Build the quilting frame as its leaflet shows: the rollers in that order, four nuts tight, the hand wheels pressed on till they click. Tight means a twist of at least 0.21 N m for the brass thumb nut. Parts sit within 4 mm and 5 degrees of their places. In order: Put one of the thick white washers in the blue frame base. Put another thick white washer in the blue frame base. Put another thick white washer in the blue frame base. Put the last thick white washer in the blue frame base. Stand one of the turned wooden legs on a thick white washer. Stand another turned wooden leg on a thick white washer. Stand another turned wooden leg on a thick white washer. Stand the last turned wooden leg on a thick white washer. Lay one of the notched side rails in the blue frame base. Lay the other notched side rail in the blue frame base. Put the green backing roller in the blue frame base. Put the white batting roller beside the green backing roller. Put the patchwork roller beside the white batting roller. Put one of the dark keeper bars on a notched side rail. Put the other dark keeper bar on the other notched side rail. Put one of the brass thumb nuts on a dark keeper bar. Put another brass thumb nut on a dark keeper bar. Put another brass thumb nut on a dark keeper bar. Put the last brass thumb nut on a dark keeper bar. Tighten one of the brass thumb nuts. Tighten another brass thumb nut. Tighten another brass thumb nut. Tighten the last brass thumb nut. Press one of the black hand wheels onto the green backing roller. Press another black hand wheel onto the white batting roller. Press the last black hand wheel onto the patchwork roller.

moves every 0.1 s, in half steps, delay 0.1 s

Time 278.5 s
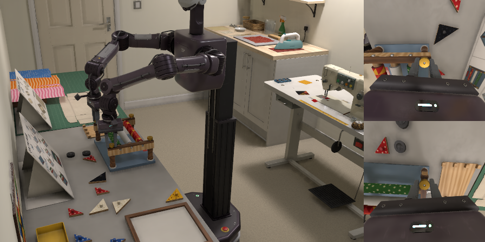C524 R392717732500600500465500594027e421622795 L423718664500600500401500489025e488613646

R507500501502608499500e500500491 L500498496498610501500e493498508
R508498498502606499500e500502491 L500498496498610501500e494504505
R508500498500606500500e500502491 L498498496498610501500e495504504
R507500496499608498500e501500488 L498498496498610501500e495504504
R507500496499608498500e499504494 L498498496498610501500
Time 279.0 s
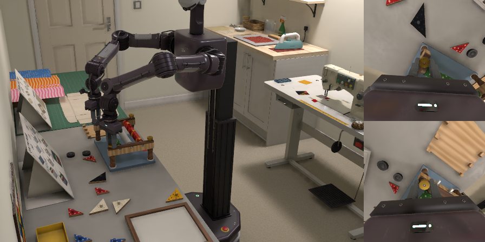C524 R392718733500600500564500577027e421621795 L424718664500600500441500581025e488613646

R506500495499608498500e500506491 L496498497498608501500e493500508
R506500495500608500500e500506491 L496500497500610500500e496508502
R506500495500608500500e500500491 L496500497501610502500e494504505
R505500493498608501500e501502493 L497500499501610502500e495502504
R504500494498606501500e501502493 L496500500501610502500e495504504
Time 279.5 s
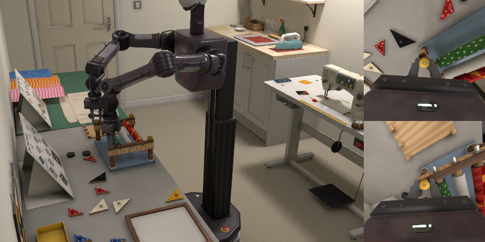C524 R393718733500600501599500483027e421622795 L424718664500600500540500591025e487613647

R504500494498606501500e500506496 L496498502501610502500e495502504
R502500495498608501500e499504494 L496498502501610502500e495504504
R499500494498604501500 L496500502500606500500e495502504
R499498494498584501500 L499500503500586500500e494506505
R499498494499560503500 L499500503500562500500
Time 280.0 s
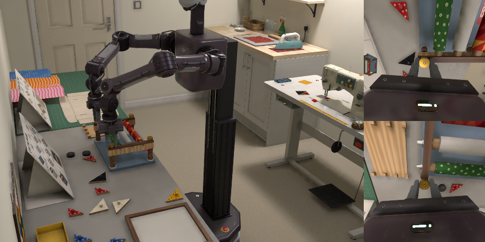C524 R393718733501600501543500410027e421624796 L423718664500600500598500519025e487613647

R500498496499532503500 L500500504500534500500
R498498496498510501500
L500500504500504500500
hold
hold
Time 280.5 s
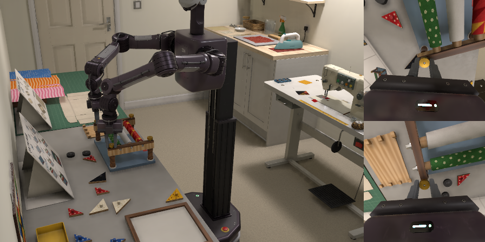C524 R393718733501600501529501404027e421625796 L423718664500600500600500504025e487612647

R498498496498500501515 L500500504500500500516
R498498496498500501514
hold
hold
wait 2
R505498502499494503500 L505496502500494500500
